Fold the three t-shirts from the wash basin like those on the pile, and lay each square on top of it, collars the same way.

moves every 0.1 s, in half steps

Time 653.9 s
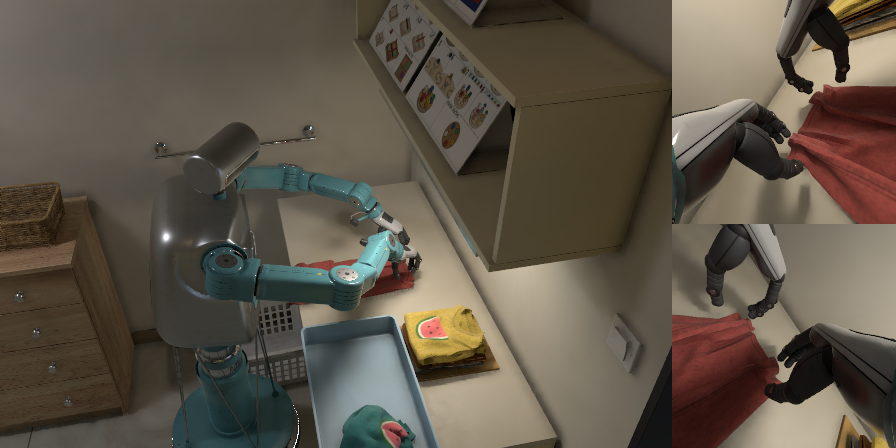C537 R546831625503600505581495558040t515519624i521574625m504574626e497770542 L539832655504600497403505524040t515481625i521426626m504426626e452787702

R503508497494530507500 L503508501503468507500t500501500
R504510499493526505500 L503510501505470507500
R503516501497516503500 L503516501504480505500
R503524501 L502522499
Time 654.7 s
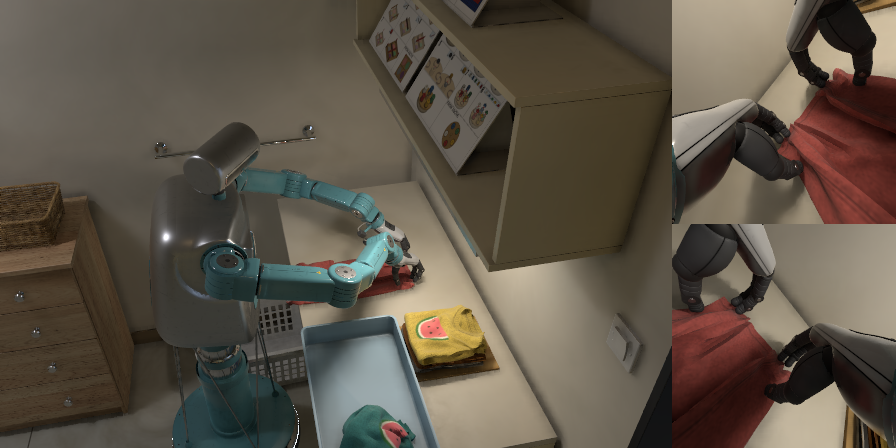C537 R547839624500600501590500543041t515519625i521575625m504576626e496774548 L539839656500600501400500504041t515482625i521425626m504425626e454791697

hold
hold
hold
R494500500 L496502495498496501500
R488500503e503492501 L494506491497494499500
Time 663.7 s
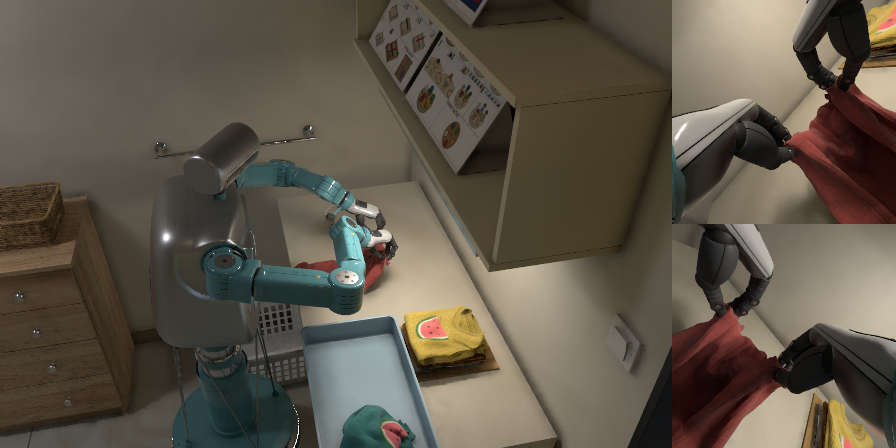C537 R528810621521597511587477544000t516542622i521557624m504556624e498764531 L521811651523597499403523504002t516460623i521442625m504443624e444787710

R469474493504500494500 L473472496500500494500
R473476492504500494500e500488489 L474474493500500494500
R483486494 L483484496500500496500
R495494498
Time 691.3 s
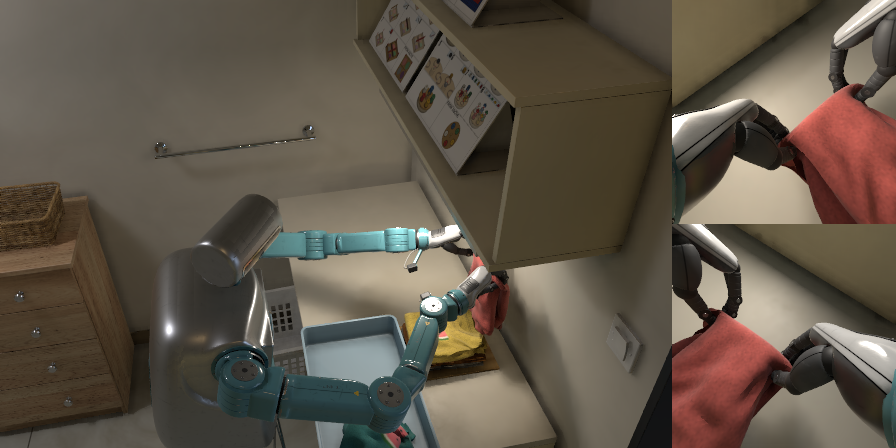C537 R597773544573553543545415527004t517540622i521560625m504559625e518772452 L590772577585552492448585504004t517460623i522440625m504441624e474791611

R512524502 L510524504
R503528501 L500528500
R493532499 L493532499
R486530497 L486530497
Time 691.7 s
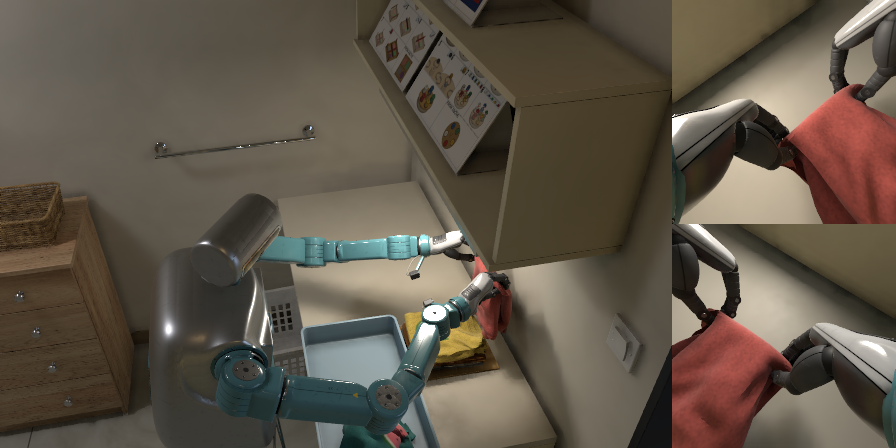C537 R598778545574550544543414526004t517540622i521560625m504559625e517776453 L591778578586550492450587505004t517460623i522440625m504441624e473796608

R479526496 L481528497
R474522495 L479524496499500503500
R474518495499500503500e500504483 L474518495500500504500e482510514
R474518495 L472516494
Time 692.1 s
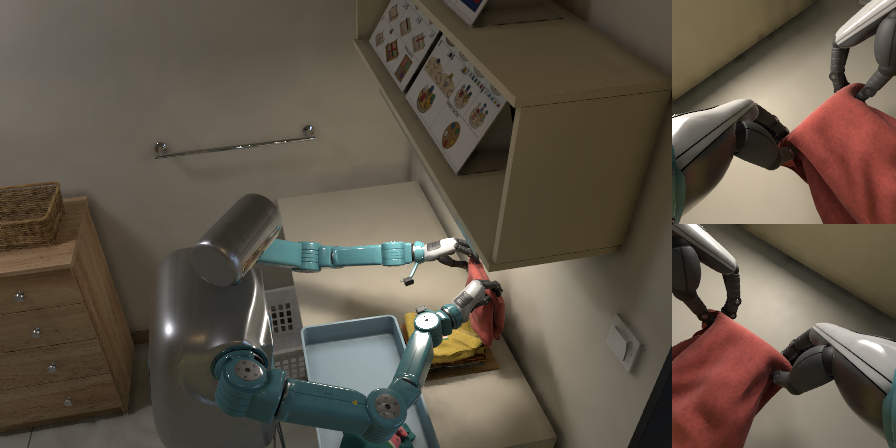C537 R593784544574551544544414526004t517540622i521560625m504559625e516780450 L587783577585551492449586505004t517460623i522440625m504441624e469800609

R473516496499500503500 L470518495501500504500
R472520494497500503500 L472520494
R470518495497500503500 L471518492501500502500
R468520496 L469520493499500503500
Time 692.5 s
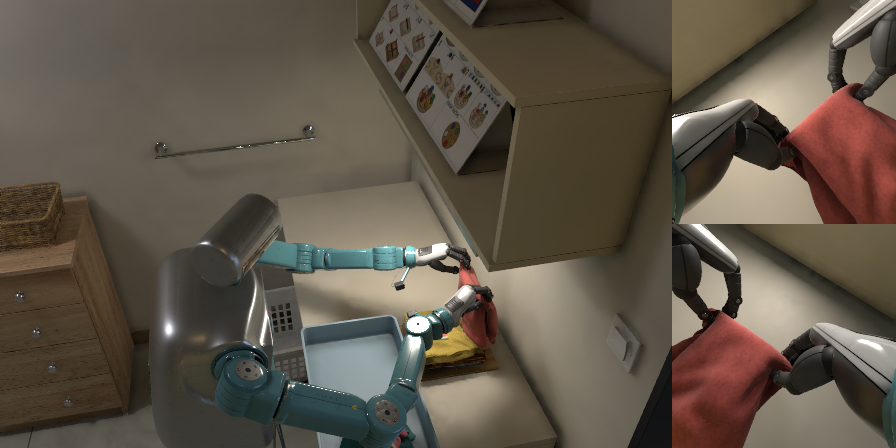C537 R587787543573553543546415527004t517540622i521560625m504559625e515782447 L580787575585553492447585505004t517460623i522440625m504441624e464803610

R467522494499500503500 L467520494500500504500
R468522491499500503500 L467520494
R469522493499500503500e496506484 L469522493501500504500
R469524493497500503500 L470524495
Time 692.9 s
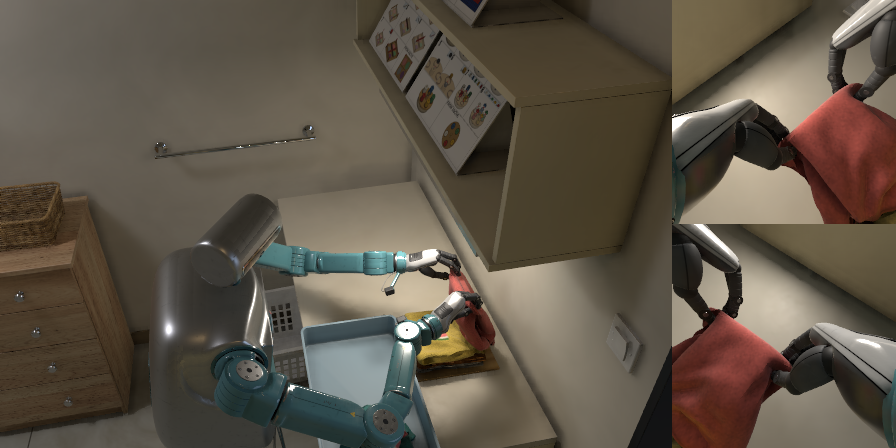C537 R581792541572555542547416528004t517540622i521560625m504559625e513784444 L574791574583555492445583505004t517460623i522440625m504441624e459807612

R472520494 L472522494e478510509
R474520493499500503500 L472522494499500503500
R474520493499500503500 L474522495500500504500
R474520493499500503500 L474522495
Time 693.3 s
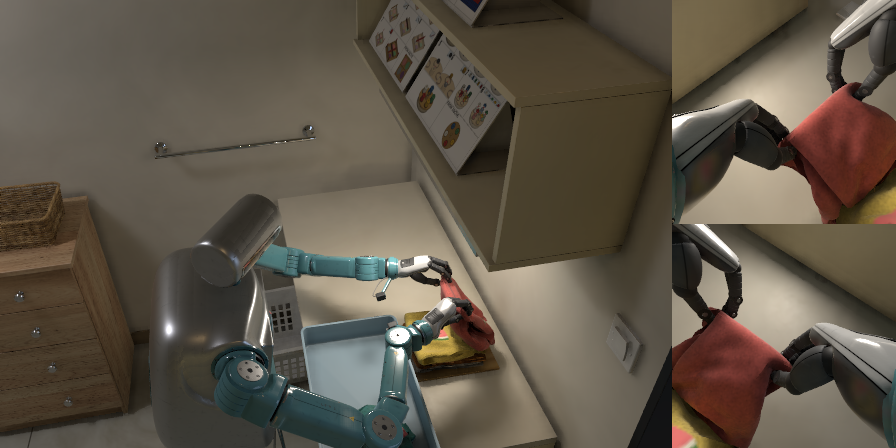C537 R575796540571557542549418529004t517540622i521560625m504559625e512786441 L568796573582557492443582505004t517460623i522440625m504441624e454809613

R473522496499500503500 L474522495501500502500
R474522495499500503500 L474522495501500502500
R474522495 L474520493501500502500
R474522493499500503500 L472522494501500504500
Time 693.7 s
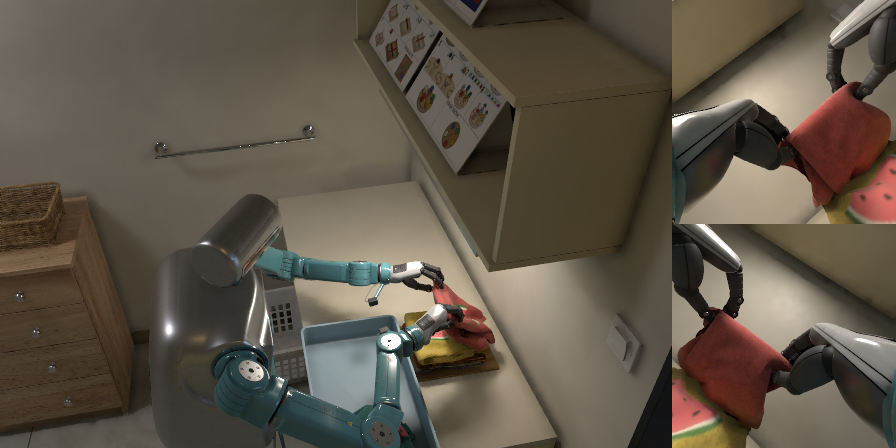C537 R570800539570558541550419530004t517540622i521560625m504559625e510790439 L563800572581558493442582505004t517460623i522440625m504441624e449812613

R474524493 L472522494
R472524494499500503500e494508491 L472522494499500503500
R471524492499500503500 L472524494499500503500
R469524493499500503500 L470524495500500504500
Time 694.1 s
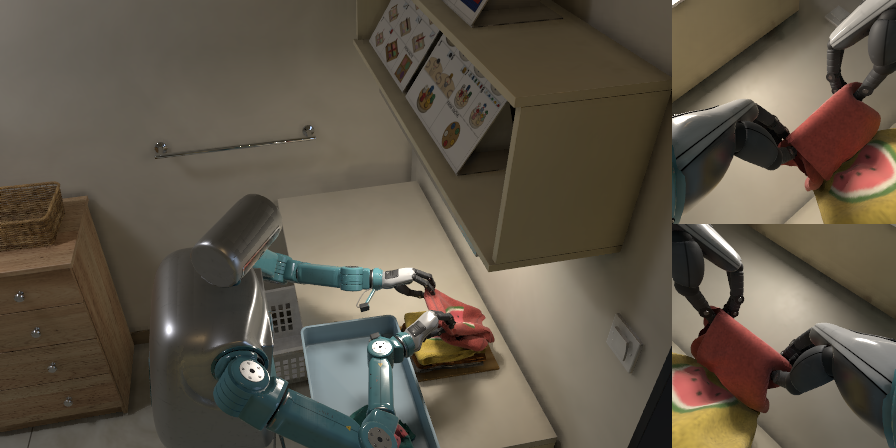C537 R563806538569560541552420530004t517540622i521560625m504559625e509792438 L556805571580560492441580505004t517460623i522440625m504441624e443815613

R469526493497500503500 L472524494
R473524496 L474522495501500504500
R483516496 L483516496
hold
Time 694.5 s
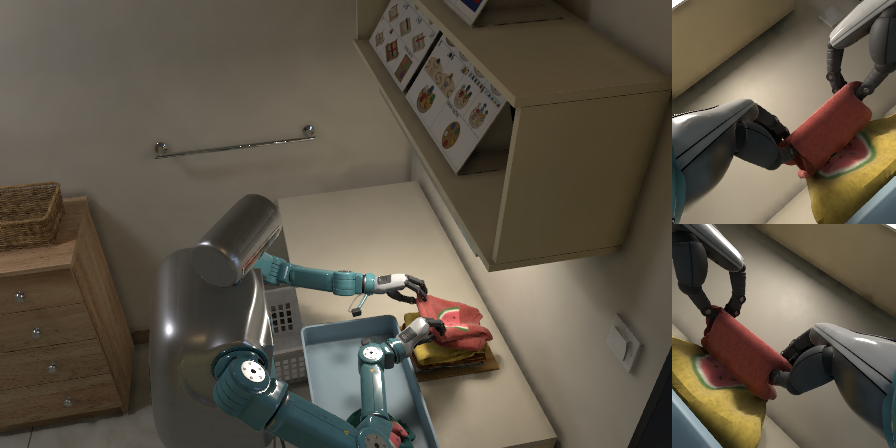C537 R558811537568561540553421531004t517540622i521560625m504559625e507795436 L551810570578562493438579506004t517460623i522440625m504441624e438816613

hold
hold
R494504500 L496504500
R488508498 L488510498
R483512496 L484512498
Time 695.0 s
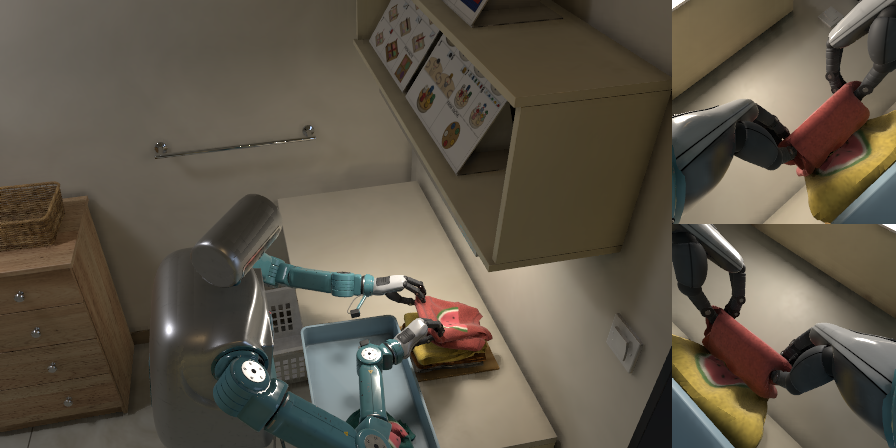C537 R557811536568561540553421531004t517540622i521560625m504558625e506796436 L550811569578562493438579506004t517460623i522440625m504441624e437817613

R485514495 L485514500
R486512497 L485514500
R484512498e497502497 L484514498
R484512498 L484512498
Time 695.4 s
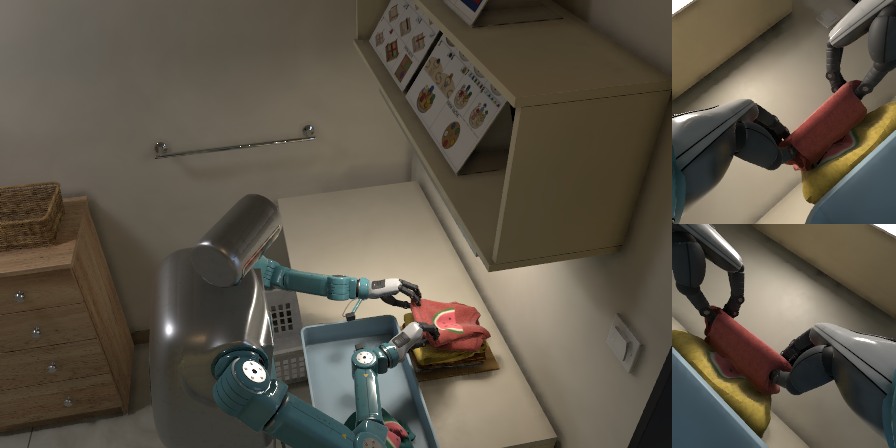C537 R554814536568561540553421531004t517540622i521560625m504558625e505797435 L547813569578562493438579506004t517460623i522440625m504441624e433818612

R484512498 L484512498
R484514498 L486512497
R487510499 L486512497
R493506499
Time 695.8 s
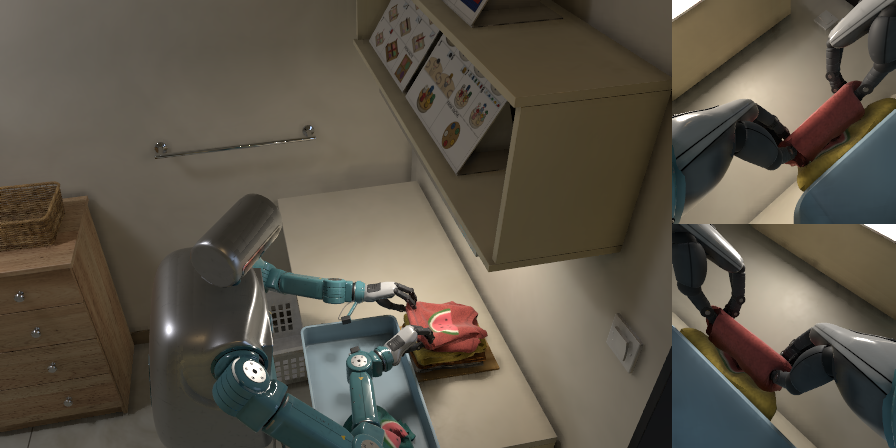C537 R550817535568561540553421531004t517540622i521560625m504558625e504799435 L543816568578562493439579506004t517460623i522440625m504441624e429820611

hold
hold
hold
R500500500
hold
R498500501 L498500501
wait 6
Rt501514495 L498498501
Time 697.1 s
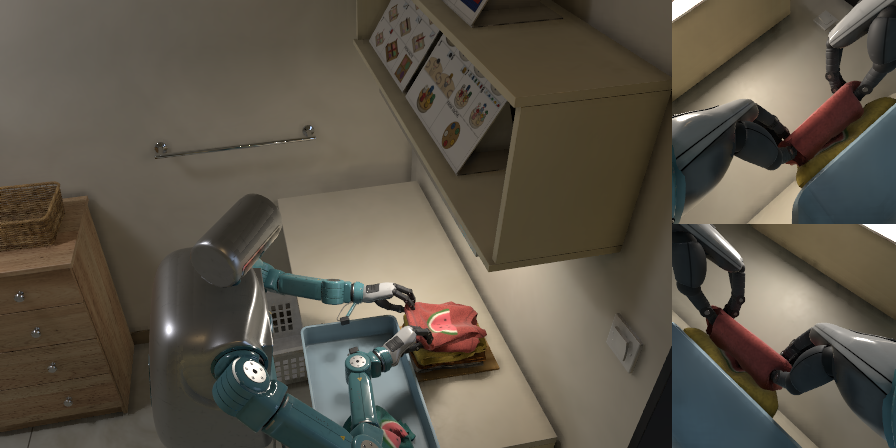C537 R550817535568561540553421531004t517540622i521560625m504558625e503799435 L543817568578562493438579506004t517460623i522440625m504441624e429820611

R497498499t500510497i499490497m500496499 L496498501t500490497i499510497m500504499
R494498496t499496500i500500499m500504500 L492498501t499504500i499500499m500497500
R489496494t499493502i500501500 L487496501t499507501i500499500m500497501
R484494492t499486502i500507500m500509501 L481496501t499514501i500492500m500491501
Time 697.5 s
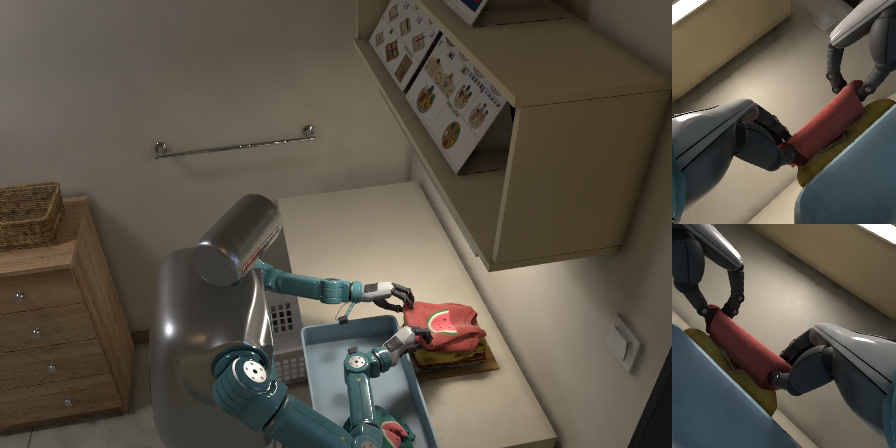C537 R549817535568561540553421531008t516538623i521561625m504560625e503799434 L542816569578562493439579506008t516462623i521440625m504440625e428820611

R480494489t499491501i500504500m500504500 L477494501t499509501i500496500m500497501
R478492487t499490500i500507500m500507500 L474492500499500498500t499511501i500492500m500494500
R476490488501500502500t500499500i500501500m500501500 L474492500t500502500i500498500m500499500
R478486489498500505500t500495500i500505500m500505500 L477486501499500503500t500506500i500493500m500493500
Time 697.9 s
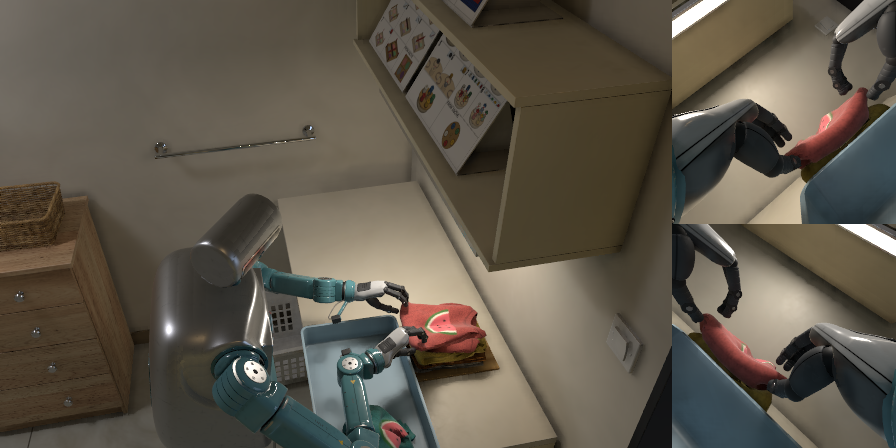C537 R544815532568562540553421531027t515525624i521568625m504568625e502800432 L536815569579561493439579506028t515475625i521432625m504433625e423819612

R481482490497500508500t500499500i500502500m500502500e507484491 L479480502501500508500t500501500i500499500m500498500e505478533
R485478491495500509500t500493500i500507500m500507500 L482478503502500510500t500506500i500494500m500493500
R487476490494500507500t500498500i500502500m500502500 L483478500500500511500t500502500i500499500m500498500
R487474490495500509500t500495500i500505500m500505500 L485476500500500511500t500504500i500495500m500495500
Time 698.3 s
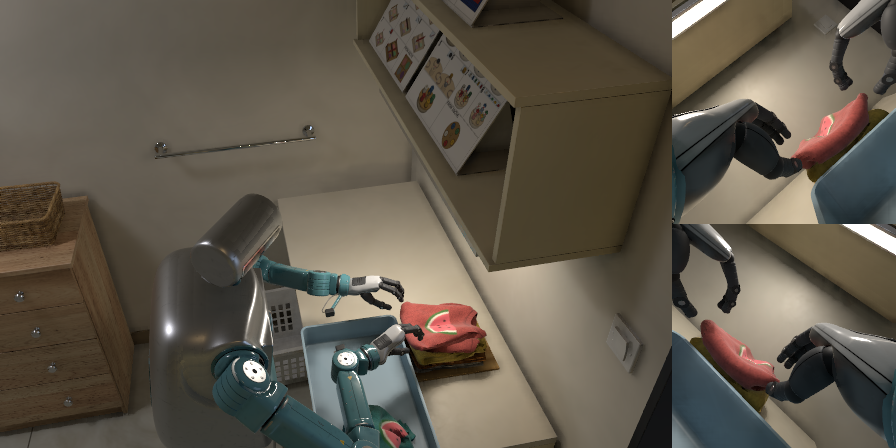C537 R541811531565566538557425533035t515522624i521572625m504572625e503797430 L532811569575565493435576506035t515478624i521428625m504428626e424815618

R488474492495500509500 L489474500502500510500t500503500
R493472494495500509500 L494472500502500510500m500498500
R497470497494500511500 L497472499501500513500
R501466497494500511500 L500470500501500513500
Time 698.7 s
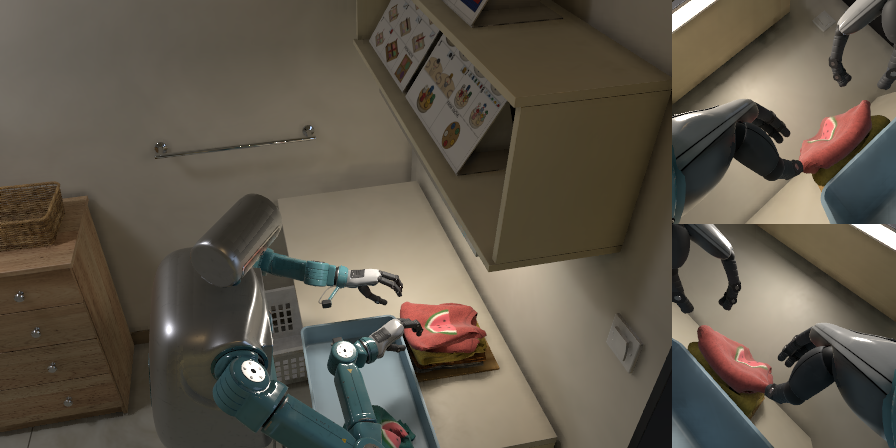C537 R539805529560572535562431537042t515519624i521575625m504576625e506793430 L530805569569572494428570506042t515481624i521425625m504425626e429811622

R502466499494500511500e519468505 L503468501501500513500
R502468499494500511500 L502466499501500513500
R501466497494500511500 L500466500501500513500
R503466497494500511500 L500468500501502513500
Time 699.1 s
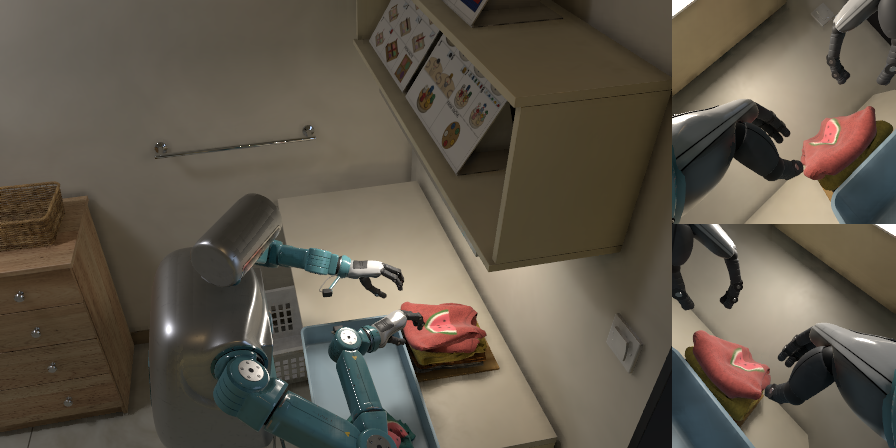C537 R539799528554578532567437539042t515519624i521575625m504576625e509787431 L530799569563577494423564507042t515482624i521424625m504425626e437806624

R503466497494500511500 L500466500501500513500
R502468499494500511500 L502466499501500513500e546472507
R501468497494500511500 L502466499502500514500
R501466497494500511500e516462507 L503466501502500514500
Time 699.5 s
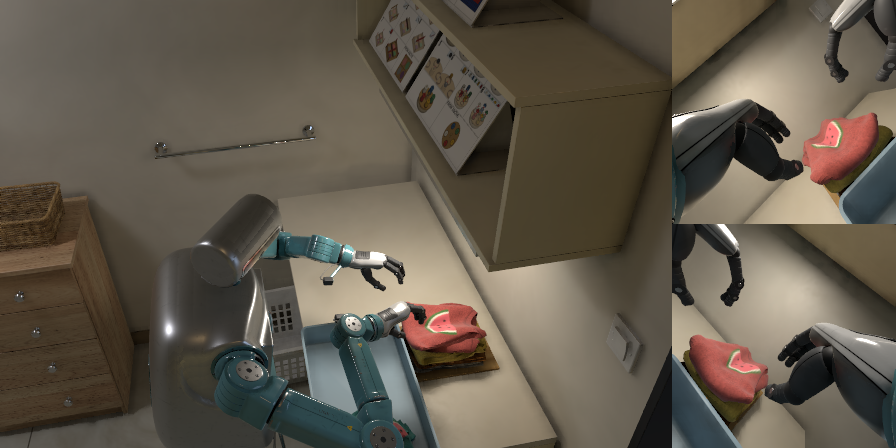C537 R539792528547584528572445542042t515519624i521575625m504576625e512781433 L530792569555584495417555507042t515482624i521424625m504425626e446801626

R500468496493500509500 L501468502501500513500
R501480497496500506500 L501480502
hold
hold
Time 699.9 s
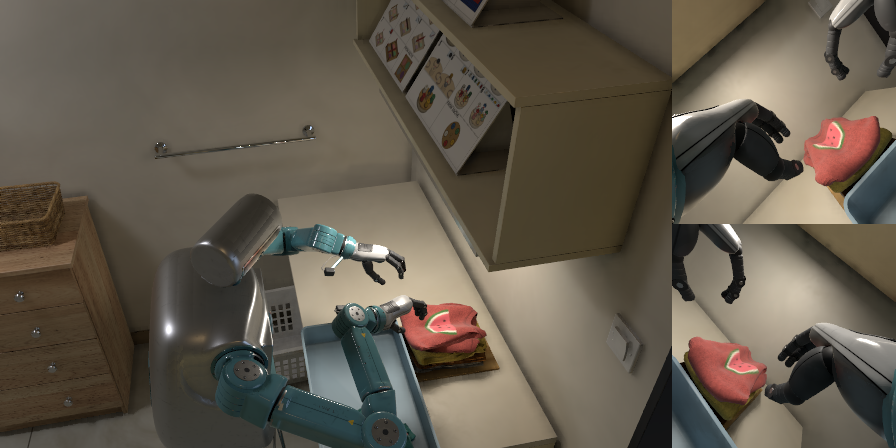C537 R539788527543587526575450544042t515519624i521575625m504576625e514776433 L530787569550587495414550508042t515482624i521424625m504425626e451798626

hold
L516506517501512504500t500497500i500503500m500503500
L533512534502522506500t501496500i500502500m500502500
L542512546503528507500t501489498i500506499m500504499
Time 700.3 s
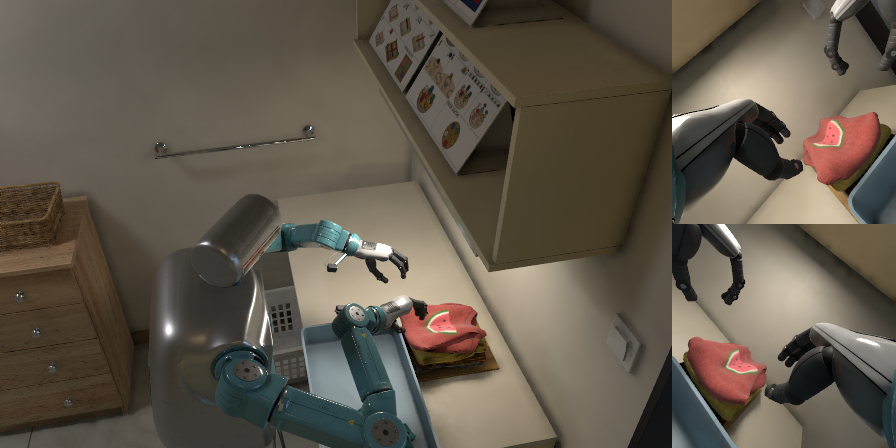C537 R539788527543587526575450544042t515519624i521575625m504576625e514776433 L533789573547588492414548515038t515480624i521426625m504426626e449795629

R500500500 L540512546503528507500t500496500i500504500m500505500
L539510544502528506500t500497500i500504500m500505500
L539512543500528506500t500499501i500503500m500505500
L541514542500526506500t500497500i500504500m500505500
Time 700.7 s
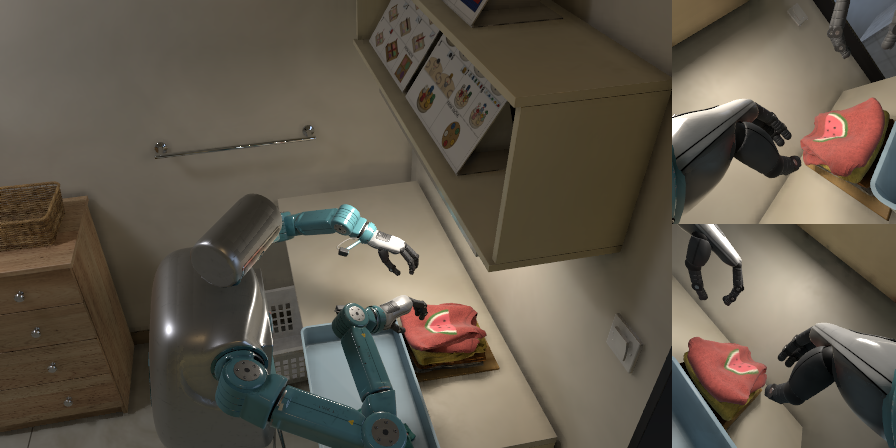C537 R539788527543587526575450544042t515519624i521575625m504576625e514776433 L540791580541590486416544531029t515475624i521431625m504431625e447789634

L542514539502526506500t500497500i500504500m500505500
L539518534501524504500t500496500i500504500m500504500
L538522526501522504500i500504500m500505500
L536528520503522503500t500496500i500504500
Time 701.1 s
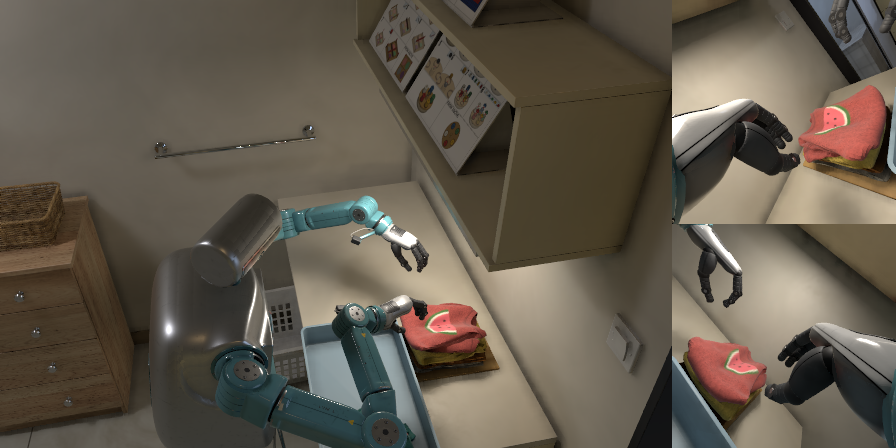C537 R539788527543587526575450544042t515519624i521575625m504576625e514776433 L549795588534592479422540548019t516470624i521436625m504437625e452786633

L538530519503522503500t499496500i500504500m500504500
L538532519503520503500t499496500i500504500
L537532517503520503500t500496500i500504500m500504500
L535530518503520503500t500496500i500504500
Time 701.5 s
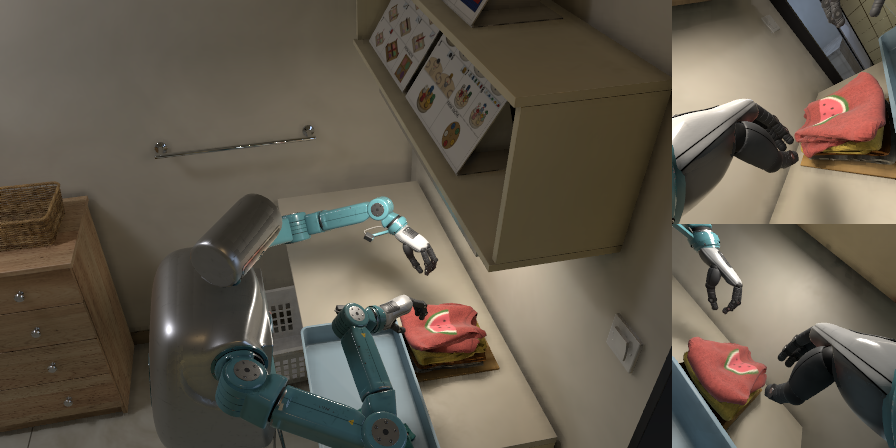C537 R539788527543587526575450544042t515519624i521575625m504576625e514776433 L557802592528593476429537560010t515466624i521441625m504442625e460786627

L535530518503522503500t500497499i500502499m500502499
L535532516503522503500t500499500i500501500m500502500
L531534513503520501500t500496500i500504500m500505500
L525536509503514501500t500497501i500503501
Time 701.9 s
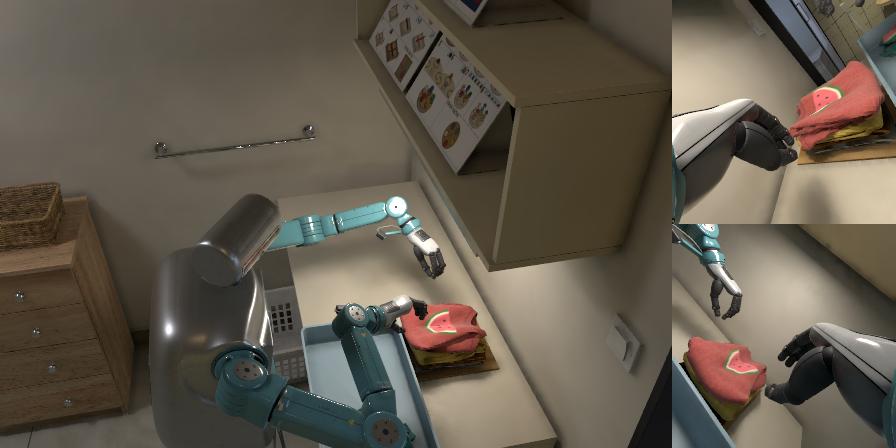C537 R539788527543587526575450544042t515519624i521575625m504576625e514776433 L564808595522594473439535571004t515463624i521443625m504445625e472783619

L520540507502508499500t500496500i500504500m500505500
L517546504502506499500t500495500i500505500
L516546502502506499500t500493498i500505498m500503499
L509530501t501486495i499509496m500505498
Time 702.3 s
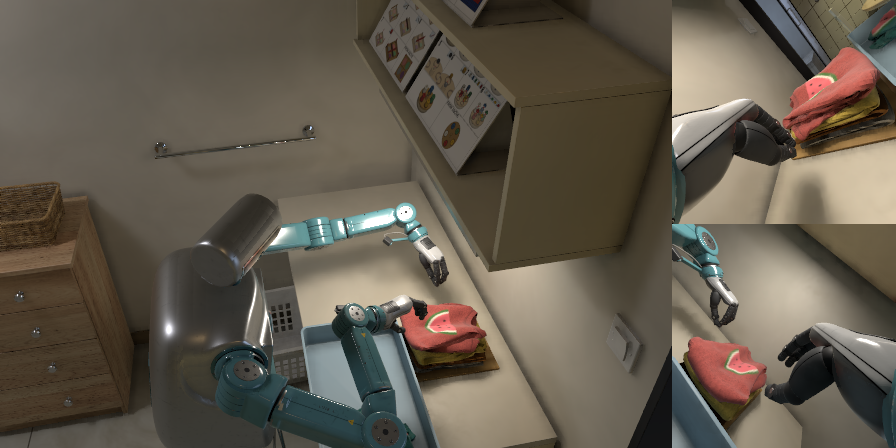C537 R539788527543587526575450544042t515519624i521575625m504576625e514776433 L567818596521594473443534575000t515459625i521448626m504450625e478781612

Lt502480491i498513494m501506496
hold
L501500502t503483493i499513495
Lm500505498
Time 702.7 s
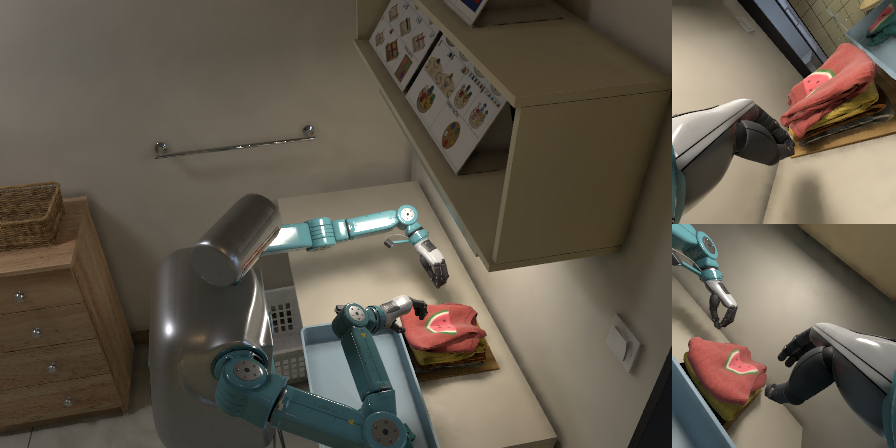C537 R539788527543587526575450544042t515519624i521575625m504576625e514776433 L568819596521594473444534575000t514455623i520448625m505451624e479781611

hold
L499504498
L500510494
L501516491
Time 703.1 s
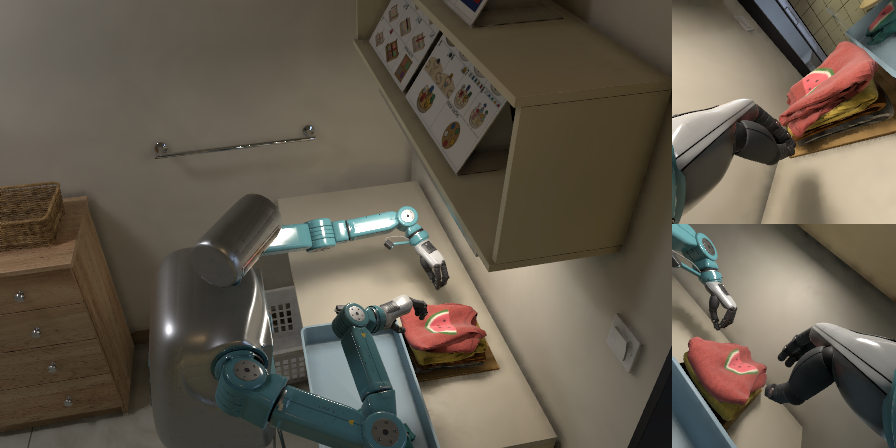C537 R539788527543587526575450544042t515519624i521575625m504576625e514776433 L568820596521594473444534575000t515456623i521449625m504451625e479781611

L502518488498502501500
L503518490
L504518490
L504520490
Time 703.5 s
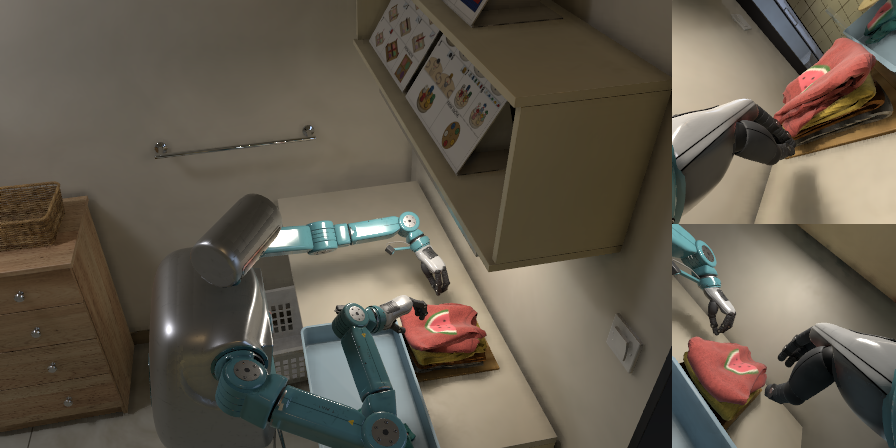C537 R539788527543587526575450544042t515519624i521575625m504576625e514776433 L569824593520594472444535575000t515456623i521449625m504451625e480782609

L503520490501500502500
L502518488
L504514488
L503512486
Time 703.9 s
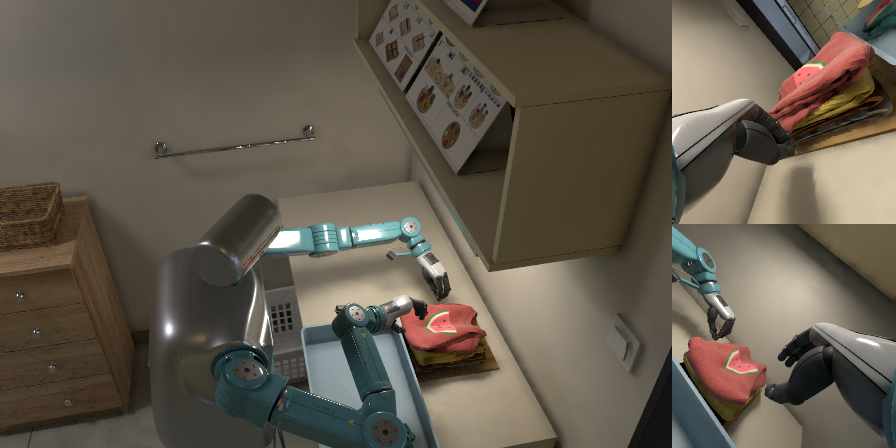C537 R539788527543587526575450544042t515519624i521575625m504576625e514776433 L569828591520594472444534576000t515456623i521449625m504451625e481782606

L505508485
L504504483
L505498481
L505496481
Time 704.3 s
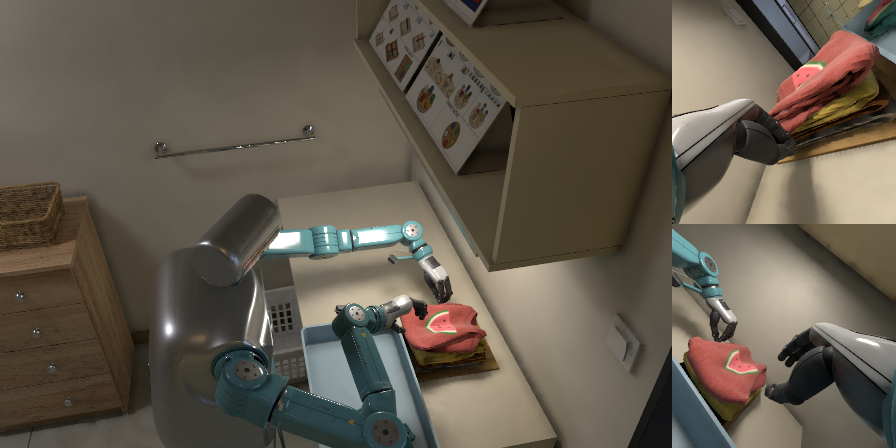C537 R539788527543587526575450544042t515519624i521575625m504576625e514776433 L570828588519594472444534576000t515456623i521449625m504451625e482783605

L504492483
L503490486
L504488488m500506497
L503488486
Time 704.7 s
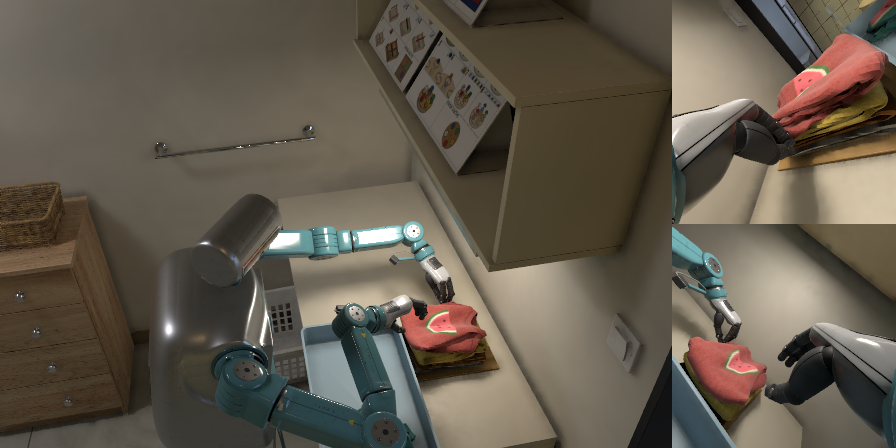C537 R539788527543587526575450544042t515519624i521575625m504576625e514776433 L571826584519594472444534576000t515456623i521449625m504452624e482784605

L505486485
L503488486
L503486486
L501486491
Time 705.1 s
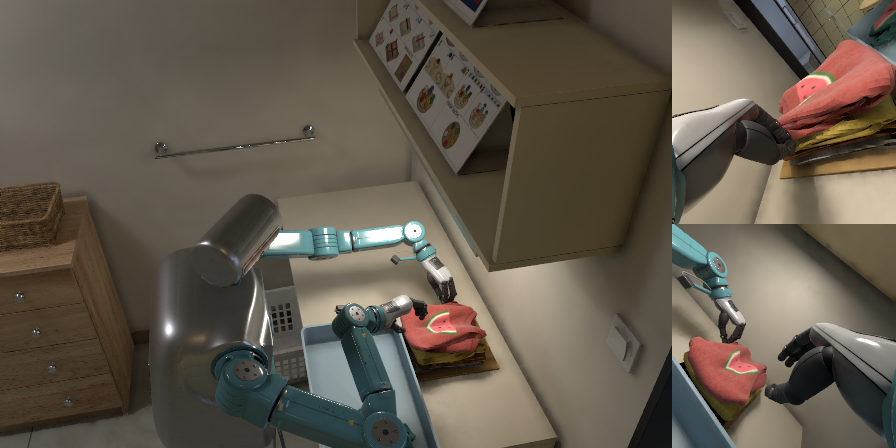C537 R539788527543587526575450544042t515519624i521575625m504576625e514776433 L571823581519594472444534576000t515456623i521449625m504452624e481784605

L501484497
L499482503
L496478506
L495478509
